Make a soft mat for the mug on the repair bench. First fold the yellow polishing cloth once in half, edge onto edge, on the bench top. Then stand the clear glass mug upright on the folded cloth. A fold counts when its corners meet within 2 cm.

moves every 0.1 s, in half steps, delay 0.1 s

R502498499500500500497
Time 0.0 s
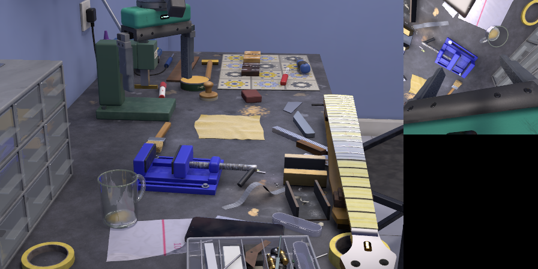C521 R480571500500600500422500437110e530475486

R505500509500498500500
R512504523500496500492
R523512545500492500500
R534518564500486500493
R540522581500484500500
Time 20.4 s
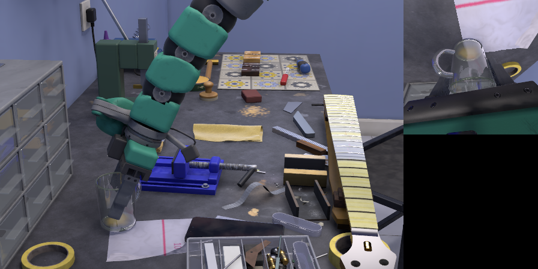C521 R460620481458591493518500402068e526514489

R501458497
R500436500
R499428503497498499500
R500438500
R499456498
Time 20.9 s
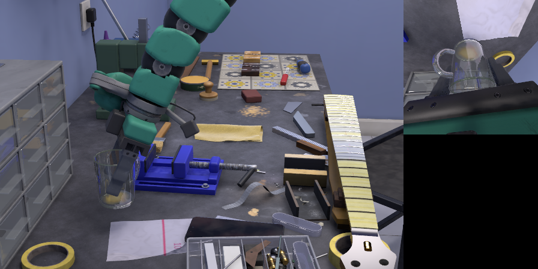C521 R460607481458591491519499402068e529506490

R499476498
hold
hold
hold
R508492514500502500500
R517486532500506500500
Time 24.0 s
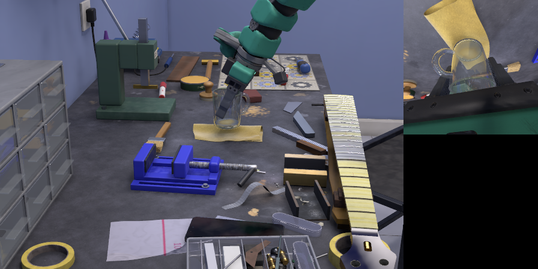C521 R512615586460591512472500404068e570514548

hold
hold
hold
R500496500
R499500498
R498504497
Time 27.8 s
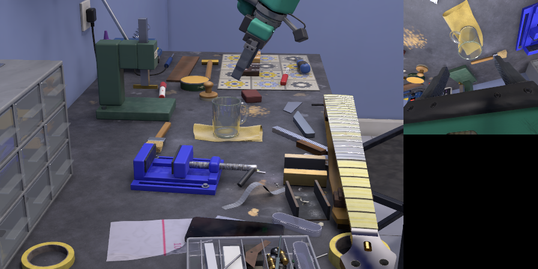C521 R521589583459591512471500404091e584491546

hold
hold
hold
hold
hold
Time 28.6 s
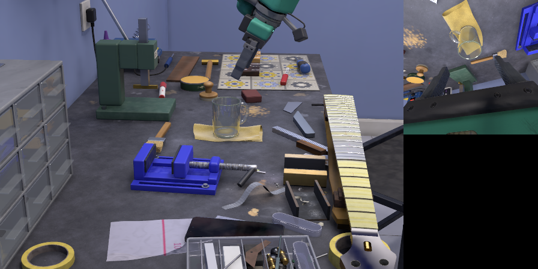C521 R521589583459591512471500404091e584491546

done
